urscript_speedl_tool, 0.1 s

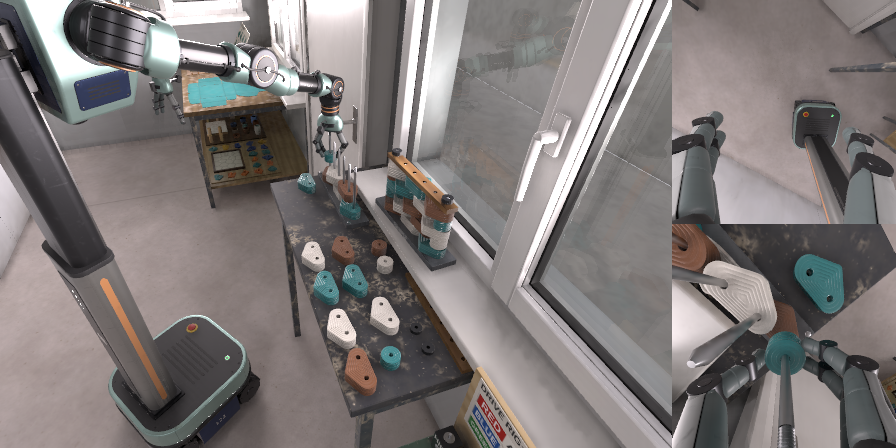R -20 671 1238, 0 100 0, -93 0 38, 36, tips 0 -27 145, 12 26 147, -12 26 146. L -622 606 1413, 0 100 0, 78 0 -62, 126, tips 0 75 145, 12 -74 147, -12 -74 147. Base. Camera 782, 0 62 78, 100 0 0

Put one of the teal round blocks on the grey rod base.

speedl(in_tool([0.000, 0.000, 0.000, 0.00, 0.00, 0.00]), a=5) # right
rq_move(179) # right
set_thumb([0.000, -0.037, 0.005]) # right
set_index([0.000, 0.036, 0.005]) # right
set_middle([0.000, 0.032, 0.005]) # right
speedl(in_tool([0.000, 0.000, 0.000, 0.00, 0.00, 0.00]), a=5) # left
rq_move(0) # left
set_thumb([0.000, 0.000, 0.000]) # left
set_index([0.000, 0.000, 0.000]) # left
set_middle([0.000, 0.000, 0.000]) # left
set_base([0.000, 0.000, 0.00])
